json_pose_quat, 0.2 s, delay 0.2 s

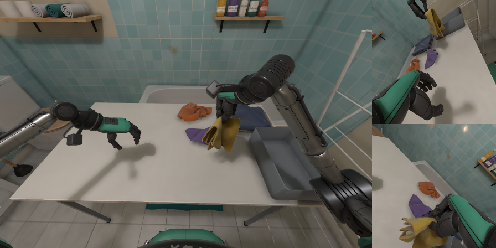R 443 -123 273, 1 0 -100, 98 19 1, 2, tips 10 33 124, 22 50 126, 4 52 127, -13 48 122, -28 49 109. L 416 229 160, -1 -1 -100, -46 89 0, 47, tips 15 -16 125, 21 -78 125, 4 -78 125, -12 -78 122, -28 -80 109. Base. Head 0 41. Camera 110 0 573, 71 0 -70, 0 -100 0
{"right": {"position": [0.443, -0.123, 0.273], "rotation": [0.004, 0.636, 0.772, 0.003], "gripper": 0.002, "thumb": [0.010, 0.033, 0.124], "index": [0.022, 0.050, 0.126], "middle": [0.004, 0.052, 0.127], "ring": [-0.013, 0.048, 0.122], "little": [-0.028, 0.049, 0.109]}, "left": {"position": [0.416, 0.229, 0.160], "rotation": [0.006, 0.238, -0.971, 0.002], "gripper": 0.047, "thumb": [0.015, -0.016, 0.125], "index": [0.021, -0.078, 0.125], "middle": [0.004, -0.078, 0.125], "ring": [-0.012, -0.078, 0.122], "little": [-0.028, -0.080, 0.109]}, "base": [0.000, 0.000, 0.000], "head": [-0.001, 0.721]}

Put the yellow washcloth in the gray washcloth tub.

{"right": {"position": [0.436, -0.193, 0.289], "rotation": [0.003, 0.658, 0.753, 0.002], "gripper": 0.000, "thumb": [0.021, 0.079, 0.100], "index": [0.018, 0.024, 0.111], "middle": [0.005, 0.035, 0.117], "ring": [-0.013, 0.047, 0.121], "little": [-0.028, 0.050, 0.109]}, "left": {"thumb": [0.015, -0.015, 0.124], "index": [0.021, -0.079, 0.125], "ring": [-0.013, -0.078, 0.122]}}
